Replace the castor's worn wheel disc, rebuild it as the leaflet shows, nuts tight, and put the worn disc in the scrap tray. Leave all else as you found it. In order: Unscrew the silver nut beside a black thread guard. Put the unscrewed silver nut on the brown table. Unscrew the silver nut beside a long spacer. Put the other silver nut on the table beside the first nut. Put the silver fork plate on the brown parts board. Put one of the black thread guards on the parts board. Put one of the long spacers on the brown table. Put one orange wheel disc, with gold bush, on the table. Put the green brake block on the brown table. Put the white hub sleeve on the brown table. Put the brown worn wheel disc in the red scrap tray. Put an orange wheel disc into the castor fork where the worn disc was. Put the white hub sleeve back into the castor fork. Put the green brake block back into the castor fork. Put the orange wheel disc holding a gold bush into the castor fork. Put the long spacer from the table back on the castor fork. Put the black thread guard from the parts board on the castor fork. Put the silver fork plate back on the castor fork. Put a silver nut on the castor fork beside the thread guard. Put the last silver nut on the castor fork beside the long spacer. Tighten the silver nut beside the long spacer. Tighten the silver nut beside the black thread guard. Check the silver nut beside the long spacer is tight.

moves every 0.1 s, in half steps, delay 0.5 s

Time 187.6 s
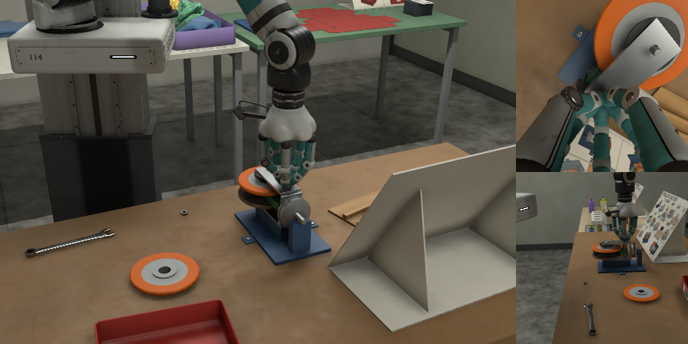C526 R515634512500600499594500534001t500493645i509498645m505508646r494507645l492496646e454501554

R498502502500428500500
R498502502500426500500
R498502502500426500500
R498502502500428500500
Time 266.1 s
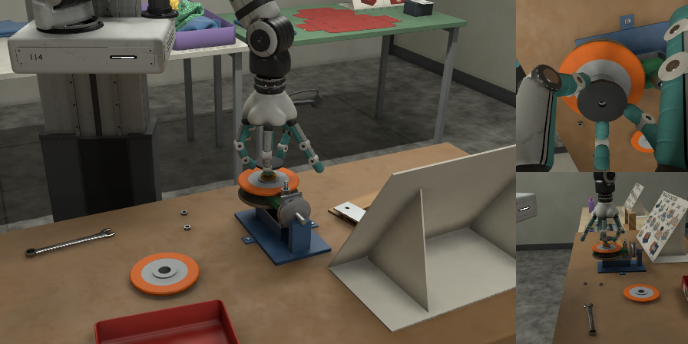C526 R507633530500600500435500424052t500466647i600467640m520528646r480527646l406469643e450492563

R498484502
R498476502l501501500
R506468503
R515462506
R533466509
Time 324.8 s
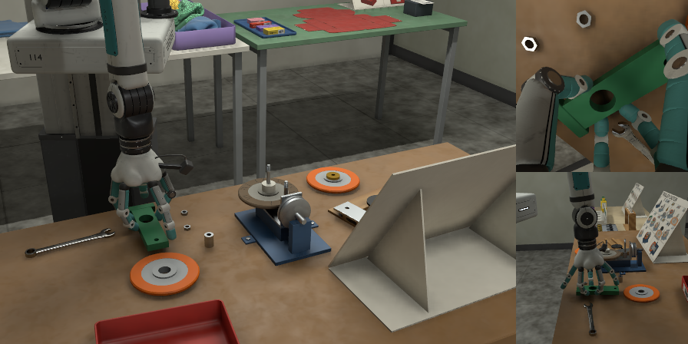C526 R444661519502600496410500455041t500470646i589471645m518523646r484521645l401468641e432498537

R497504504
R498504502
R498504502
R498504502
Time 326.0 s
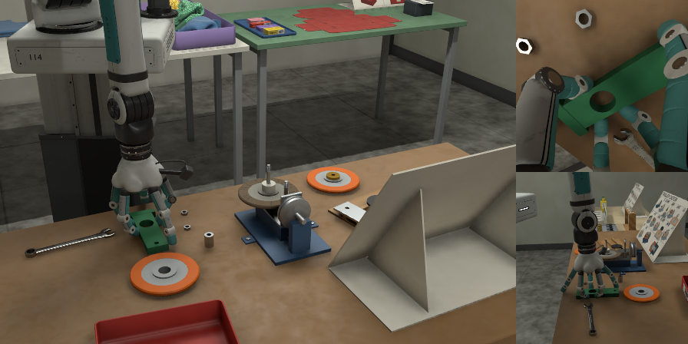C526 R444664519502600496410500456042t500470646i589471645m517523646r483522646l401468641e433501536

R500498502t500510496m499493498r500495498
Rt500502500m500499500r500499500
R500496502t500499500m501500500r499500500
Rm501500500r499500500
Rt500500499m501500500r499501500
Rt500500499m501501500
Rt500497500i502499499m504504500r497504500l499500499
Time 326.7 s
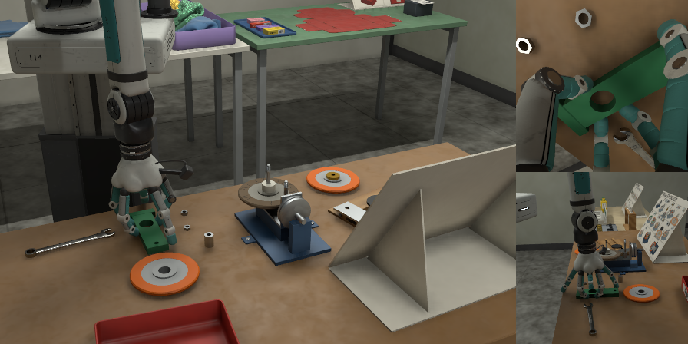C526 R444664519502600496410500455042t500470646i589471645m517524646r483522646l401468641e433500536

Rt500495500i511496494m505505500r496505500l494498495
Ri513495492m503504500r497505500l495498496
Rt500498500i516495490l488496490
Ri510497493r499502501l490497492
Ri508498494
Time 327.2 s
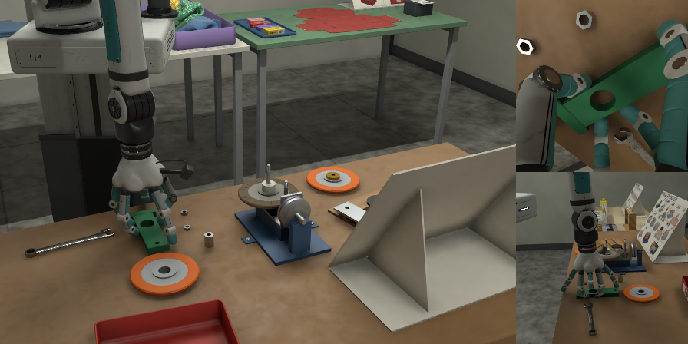C526 R444663519502600496410500455047t500467646i589471645m518525647r482524646l401468641e433500536

Ri506498495l496499496
Ri505498496l496499497
hold
Rl497499497
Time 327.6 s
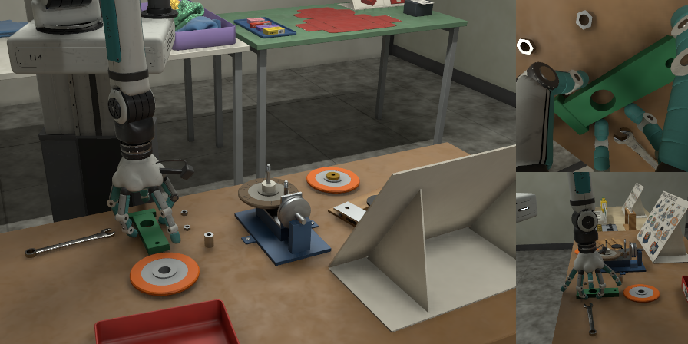C526 R444663519502600496410500455057t500463646i605466636m522530647r479529646l397467638e433500536

R498494502l496498497
R498486502l494498494
R498476502l494498495
R498466502
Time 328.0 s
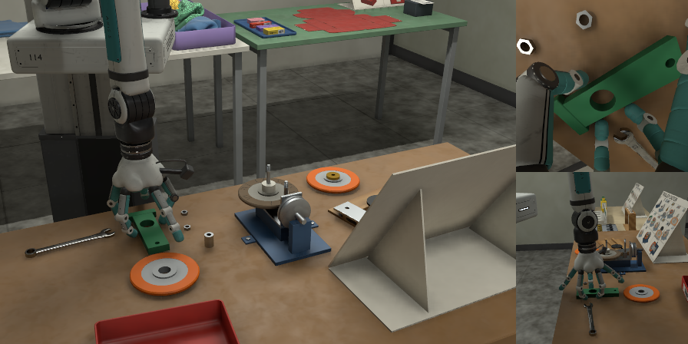C526 R444663519502600496410500455058t500462646i612464630m522530647r478530647l394466635e433500536

R497458504
R500448502
R498436502
R498426502502498500500t500502500m499499500r501499500
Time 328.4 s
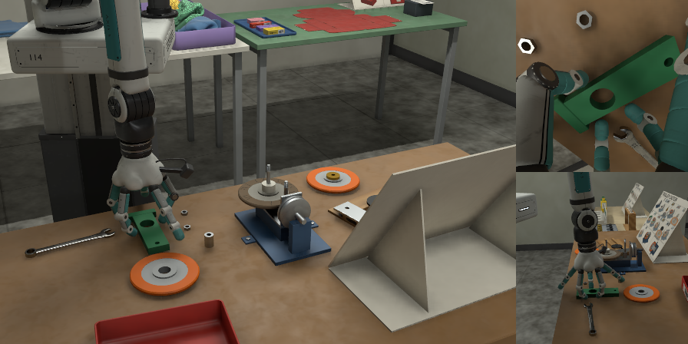C526 R444662519502600495410500456058t500462646i613463629m522530647r478530647l389464631e432498538

R500418498502496500500t500503499m498497499r503497499l501500501
R508418499502494500500t500500501m499499500r501499500l501500500
R522422501500494500500t500501500r501499500l501500500
R541432508500492502500t500505499i499500501m497497499r503496499l502501501
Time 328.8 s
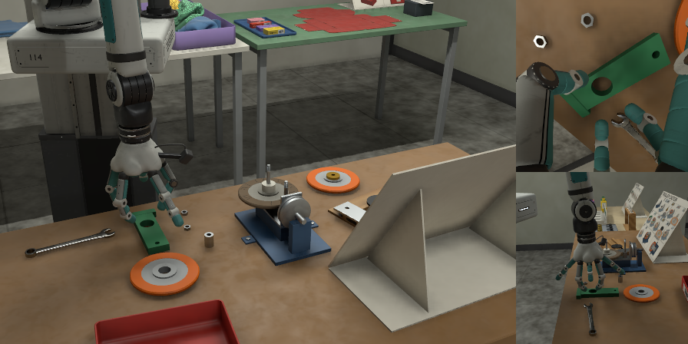C526 R444652519502600495410500456058t500462646i613463629m522530647r478530647l387463629e428489545

R562450517502492502500t500502500i500500499m499498500r501499500l499500499
R574468521502490500500t500502499i499500500m499498499r502498499l499500500
R580482517502490500500t500499501i501500499m500501501r500500501l498499499
R581490513502490500500t500500501m500501500r499500500
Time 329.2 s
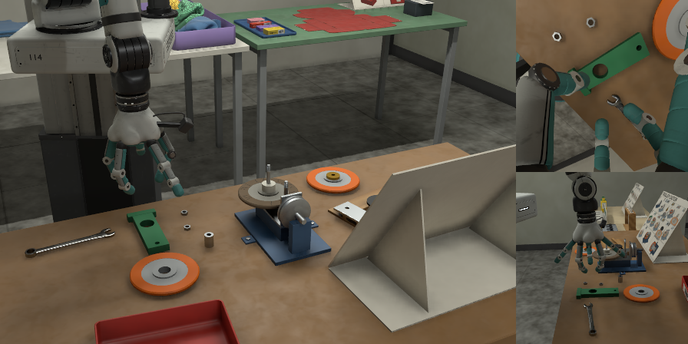C526 R446635519502600496412500453055t500464647i613463629m521528646r480528647l388464630e420478558

R581494515502490500500t500504499i502499498m498498499r502497499l502501502
R583494516502490500500t500501500i503499497m500499500r500499500l501500500
R583494516502490500500t500503500m498497500r501498500
R583494516502490498500t500502500i502499498m499499500r501499500l499500500
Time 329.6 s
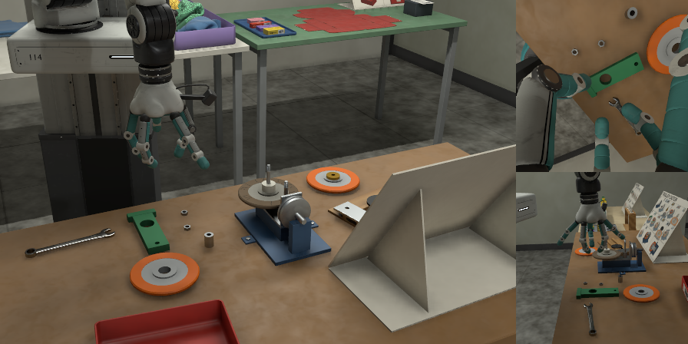C526 R460625522501600497415499447049t500467646i609464632m519526646r481526646l387463629e424477565

R585494514502490498500t500500501i503499497m500501500r500501500l499500499
R585496514502490500500t500501500m499499500r501499500
R579500513502492500500t500505498i501500499m498497499r502497499l501500501
R567506512500494498500t500501500i502500498m501500501r500500501l499500500
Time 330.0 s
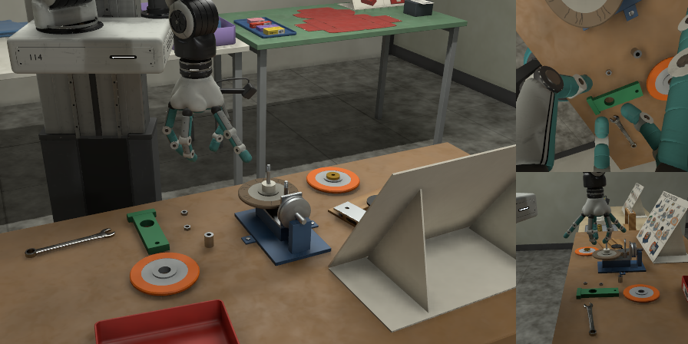C526 R478624525500600498420499441046t500469646i610464632m519526646r482525646l389464630e432480565

R549516509500496498500r500501500
R533524509500496498500t500504499i502499498m498497499r502497499l502501502
R515526506t500499500i504499496m499499500r500499500l501500500
R506522503r500500501
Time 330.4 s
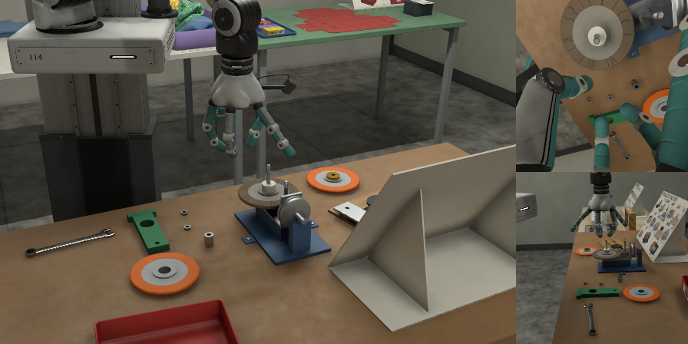C526 R497624528500600499424499435044t500470647i611464631m518525646r482524646l388464629e441485565

R500516500t500497501
R498510502
Ri504498496l499500500
Rl500500501
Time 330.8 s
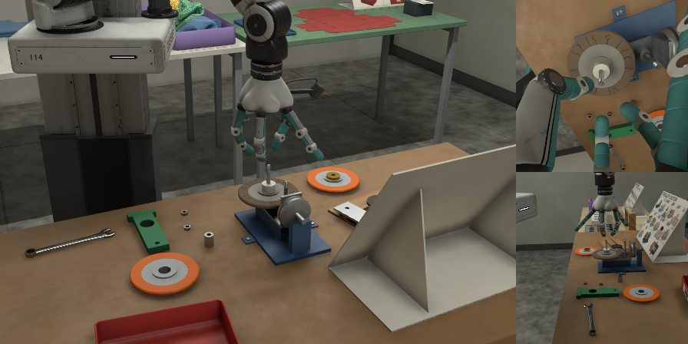C526 R507628530500600500426500432039t500474646i610464632m517523646r484522646l388464630e447490564

Ri503499497l500500501
Ri500500499
Ri499500501
R498502502l499500499
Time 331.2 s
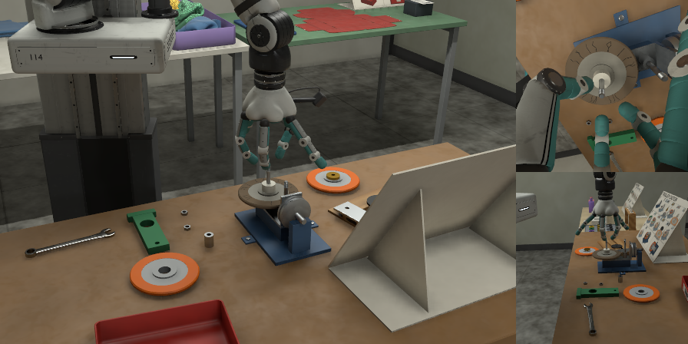C526 R507631530500600500426500432042t500471647i611465631m517523646r483523647l388463629e449491563

R498508502
R498514502l498499498
R498520502
R498528502
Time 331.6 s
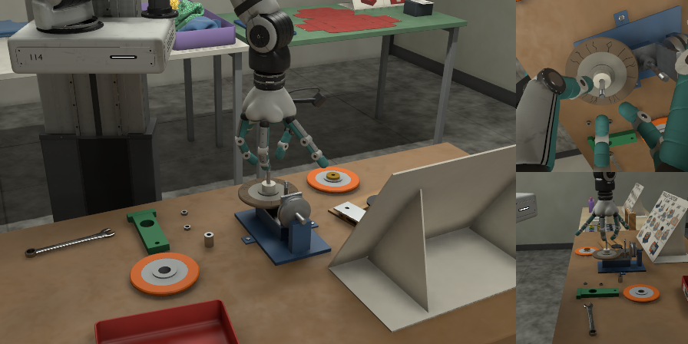C526 R507631530500600500426500432042t500471647i613463629m517523646r483523647l388464630e449491563

R498534502
R500536502
R498534502
R496528501
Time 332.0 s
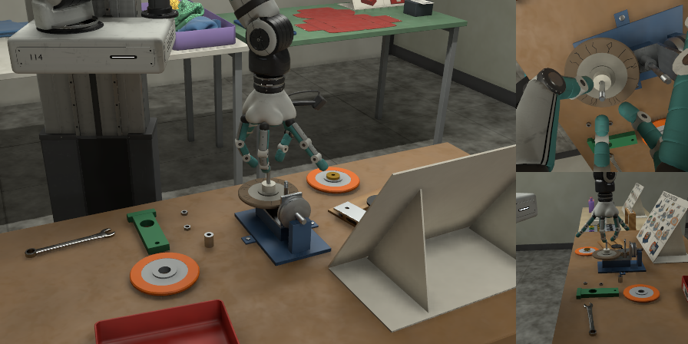C526 R507634530500600500426500432042t500471647i613463629m517523646r483523647l388464630e450493563

R496520499
R498512500
R498506500
hold
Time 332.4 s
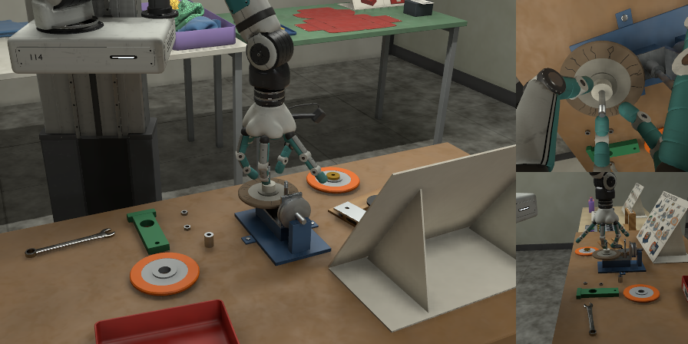C526 R507642530500600500426500432042t500471647i613463629m517523646r483523647l387463629e454498560

hold
Rt500501500r501498500
Rt500505500m498497500r503496500
Rm497496500r504495500
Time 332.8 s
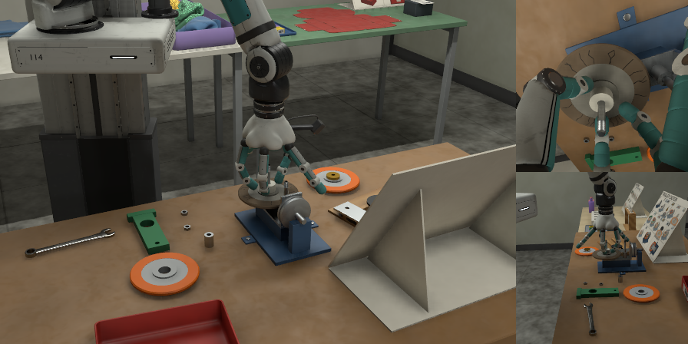C526 R507646529500600500426500432042t500471647i613463629m517523646r483523647l387463629e456500559

Rt500505500
Rt500501500r501499499
Rt500504498m498498499r502496498l501501501
Rt500501500m499500500r501499500l500501500
Rt500504500m498497500r502497500
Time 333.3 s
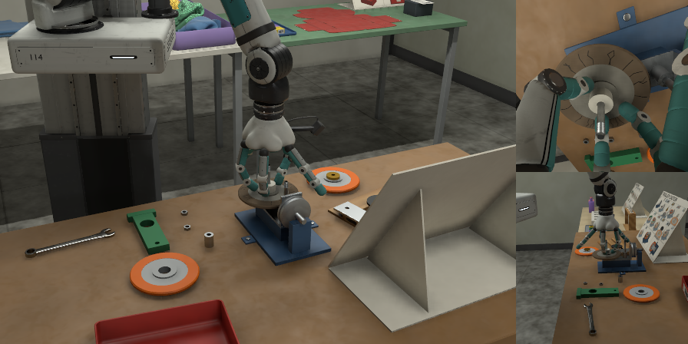C526 R507646529500600500426500432037t500474647i613463629m516522647r485521647l387463629e456500559

Rt500503501r502497501l499499499
Rt500504500m498496500r503496500
Rt500499500m497496500r500500499
Rm497496500r500500499
Rt500504498m499499499r503496498
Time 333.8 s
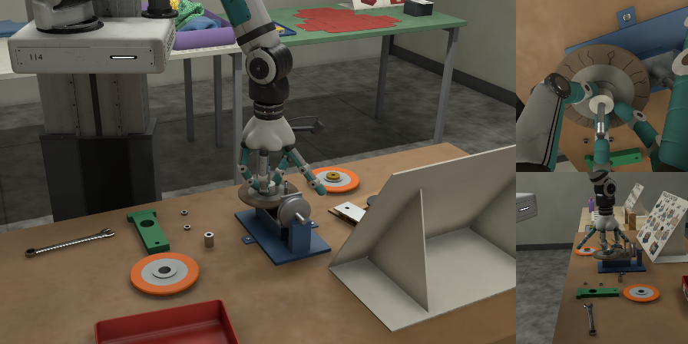C526 R507646529500600500426500432027t500479646i613463629m513519646r488517646l388464630e456500559

Rt500509496i498501502m498498497r505494497l503501503
Rt500511496i494502506m498497497r505493497l507503506
Rt500509496i493503506m497495497l507503506
R498496502i492503506r504492496l506502505
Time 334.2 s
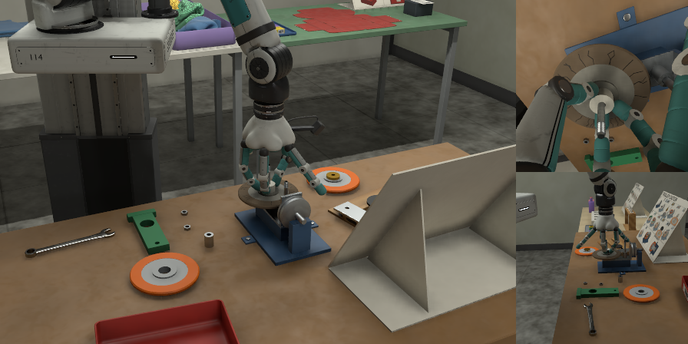C526 R507646529500600500426500432024t500478647i613463629m511515647r488516647l387463629e456500559

R498494500i494502504l506502505
R500492500l506502505
R500488500i501500500l506502504
R500486502
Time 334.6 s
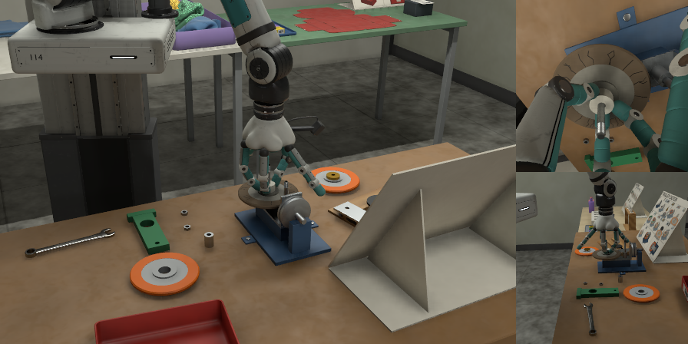C526 R507646529500600500426500432022t500481646i607465635m511516646r489515647l393465634e456500559

R498486502
R500486502t500509495i501499499r505491495l504501502
R500486500i499500501l505501503
R500486500t500509496i498500501l505501503
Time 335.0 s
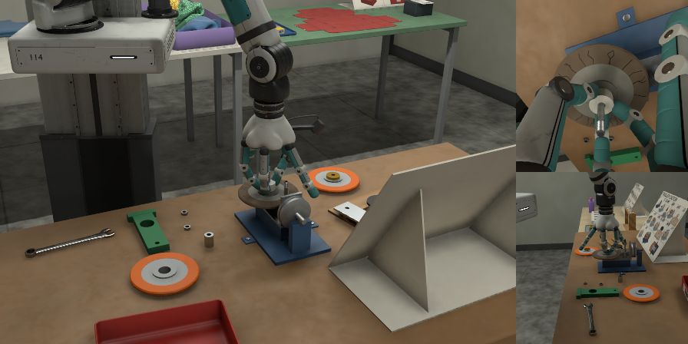C526 R507645529500600500426500432022t500481647i597469642m511515646r489515647l399468640e455499560

R498486502m496494497r506490495l504501502
R498486502t500510495r507490494l502501501
R498486502t500511494i498501501
R498486502l502501501
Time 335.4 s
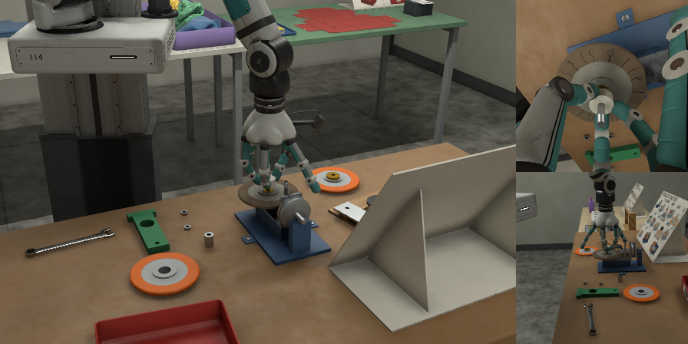C526 R507642529500600500426500432021t500481646i600468640m511515646r489515647l404469642e454498560

R498486502i497501501r507489494
R498486502i497501501m496494496
R498486502i497501502
R500486502i495502502l501500500
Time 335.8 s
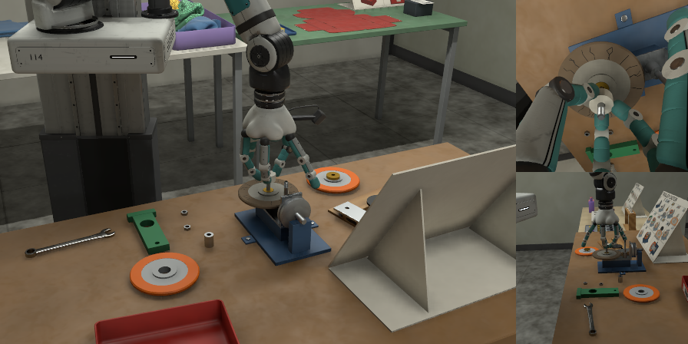C526 R507640529500600500426500432021t500481646i597468642m511515646r489515647l408470644e453496561

R500486500
R500486500
R500486500
R500486502
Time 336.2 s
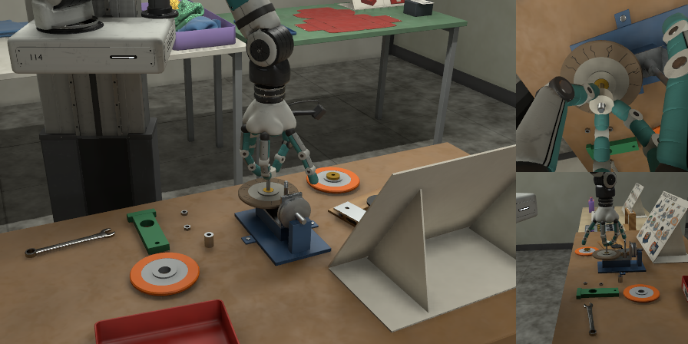C526 R507637529500600500426500432021t500481646i593470643m511515646r489515647l410471645e452495562

R500486502
R500486502
R500486502
R500486500
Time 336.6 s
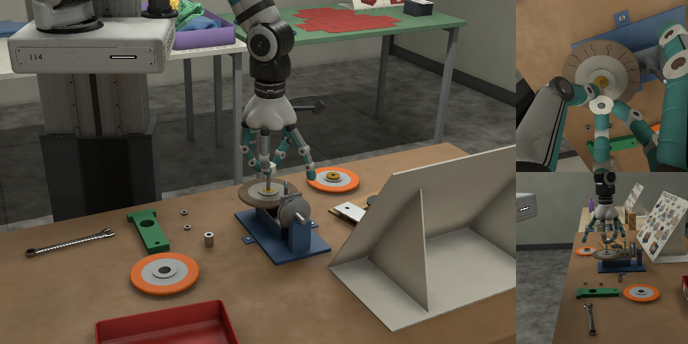C526 R507635529500600500426500432021t500481646i589471645m511515646r489515647l411471645e451493562

R498486500t500510495m496494497r507488493
R498488502
R497488504t500507497m497497499r505491495l501500500
R497490504
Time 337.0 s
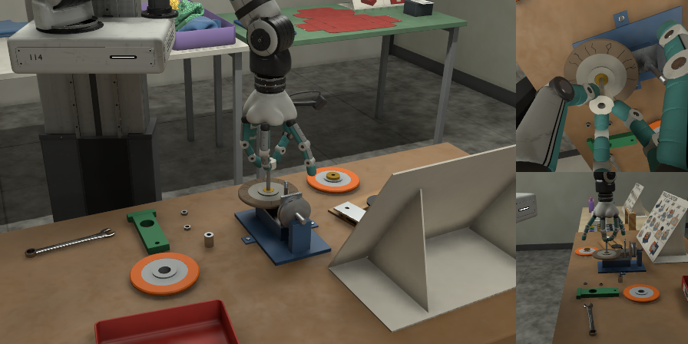C526 R507632530500600500426500432021t500481646i589471645m511515646r489515647l410471645e450492563

hold
Rm497497498
hold
hold
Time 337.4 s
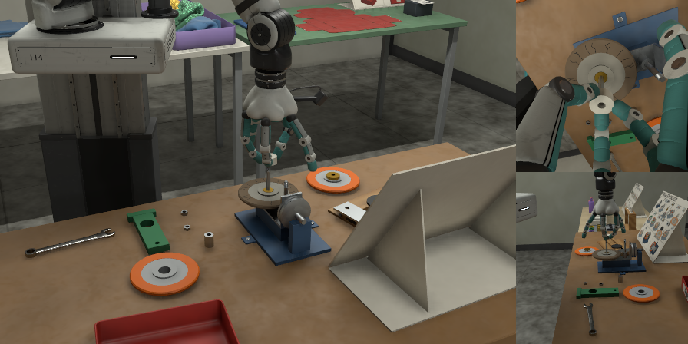C526 R508630529500600500426500432021t500481647i589471645m512515646r489515647l411471645e448491564

R498494502
R498488502
R498478500
R497470495
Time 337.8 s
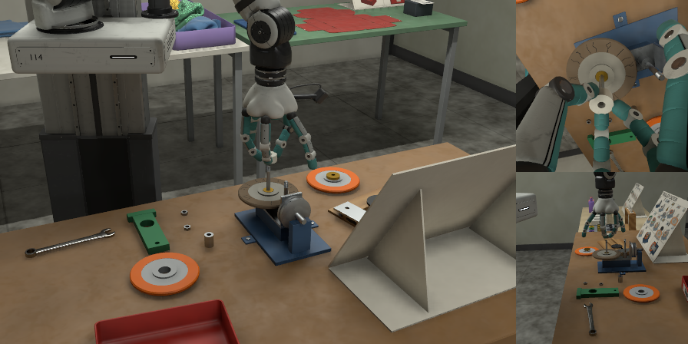C526 R508629530500600500426500432021t500481647i589471645m511515646r489514647l412471645e448491564

R489472480500502500500
R481480465500504502500
R475490450500508500500
R472498441500512500500
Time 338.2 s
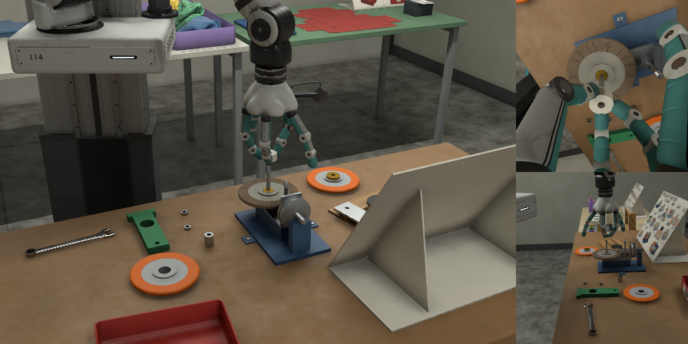C526 R508627530500600500426500432021t500481647i589471645m511515646r489514647l412471645e447490565

R467504433500514500500
R466504427500514500500
R464504424500516500500r505490494
R464500424498516500500
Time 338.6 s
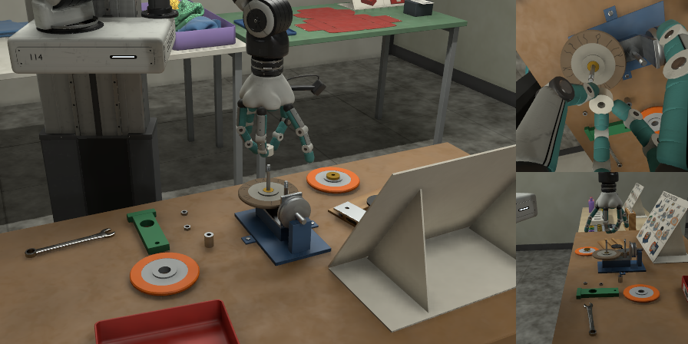C526 R505623522500600500424500435021t500481647i589471645m511515646r489514647l412471645e444488562

R464502424498516500500
R466508425498516500500
R467524431500514500500
R472542441500514500500t500509495r506490494
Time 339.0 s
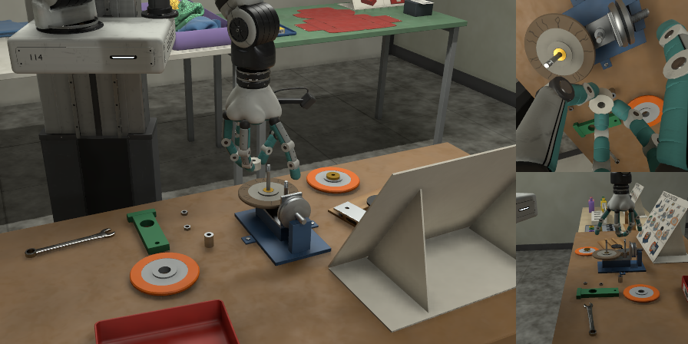C526 R498624507500600501417500444021t500481647i589471645m511515646r489514647l412471645e442491555

R480562459498516500500
R486574474498516502500t500510495m497496498
R492578487498514500500t500511495m497496497r507489493
R497576495498512500500
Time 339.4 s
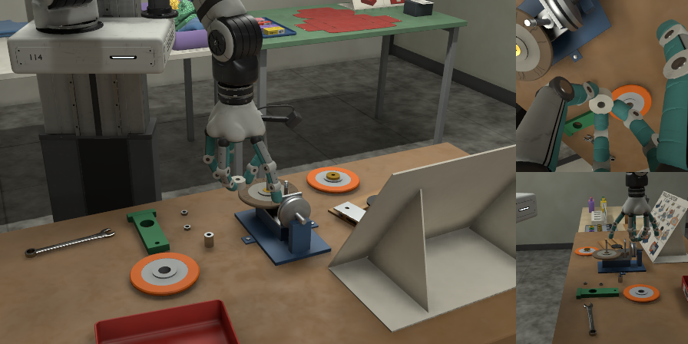C526 R491627490500600501412501453021t500480647i589471645m511515646r489514647l412471645e440496546

R498570502498510500500
R497560504
R497546504500502498500
R497534504
